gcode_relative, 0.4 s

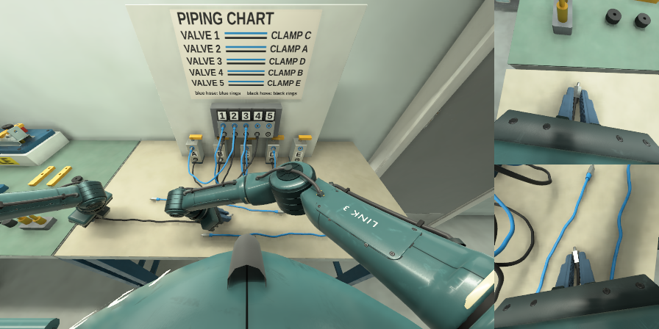R 397 75 16, 24 -51 -83, -90 -44 0, 11. L 400 554 16, 12 57 -82, 98 -21 0, 13. Base. Head 0 45. Camera 110 -1 568, 71 0 -71, 0 -100 0

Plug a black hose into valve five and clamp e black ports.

T1 G91 G1 X0.9 Y0.9 Z55.5 A0.2 B0.0 C1.5 S0.0
T2 G91 G1 X1.6 Y-9.7 Z57.6 A0.0 B-0.1 C-2.3 S0.1
